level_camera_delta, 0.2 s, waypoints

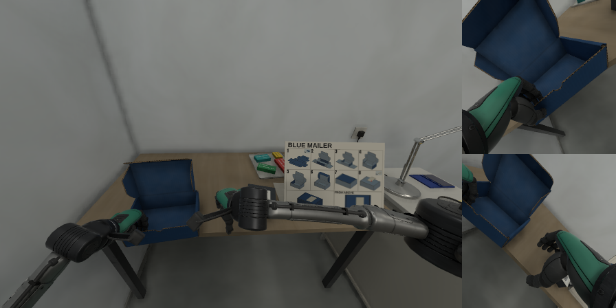R -14 399 310, -5 99 13, -32 -14 94, 70, tips 15 4 124, 21 89 125, 4 89 125, -12 90 122, -28 92 108. L -286 482 305, 0 99 14, 2 14 -99, 13, tips 15 -33 124, 21 -62 125, 4 -60 125, -12 -58 122, -27 -60 109. Base. Camera 1289, 1 50 87, 100 -2 0

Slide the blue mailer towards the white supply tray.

R500501500500500500499t500499499i500499500m500500500r500501500l501500500 L500500499500500500492t500499500i500508500m500508500r500507500l500507500 B500500500
